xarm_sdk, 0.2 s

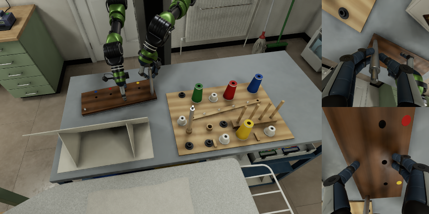R 485 -284 38, 0 0 -100, -100 -1 0, 73, tips 0 -45 145, 12 45 146, -12 46 146. L 527 -136 168, 0 1 -100, 39 -92 -1, 8, tips 0 15 145, 12 -10 146, -12 -10 146. Base. Camera 1207 -209 813, -59 10 -80, 21 98 -4
right.set_servo_cartesian([484.6, -283.9, 37.9, 179.8, 0.0, -89.7])
right.set_gripper_position(495)
right.move_thumb(0.0, -45.3, 145.3)
right.move_index(11.5, 44.9, 146.0)
right.move_middle(-11.5, 45.5, 146.1)
left.set_servo_cartesian([526.9, -136.0, 167.6, -179.5, 0.1, 22.8])
left.set_gripper_position(51)
left.move_thumb(0.0, 14.6, 144.9)
left.move_index(11.5, -10.2, 146.1)
left.move_middle(-11.5, -9.8, 146.2)
base.move(0.0, 0.0, 0.0)

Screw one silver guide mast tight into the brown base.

right.set_servo_cartesian([482.8, -283.8, 32.1, 179.9, -0.1, -89.7])
right.set_gripper_position(491)
right.move_thumb(0.0, -45.1, 145.6)
right.move_index(11.5, 43.9, 146.5)
right.move_middle(-11.5, 44.5, 146.1)
left.set_servo_cartesian([525.8, -136.4, 167.8, -179.8, 0.5, -3.7])
left.set_gripper_position(0)
left.move_thumb(0.0, -1.4, 137.9)
left.move_index(11.5, -0.2, 141.1)
left.move_middle(-11.5, 2.2, 141.2)
base.move(0.1, 0.1, 0.0)
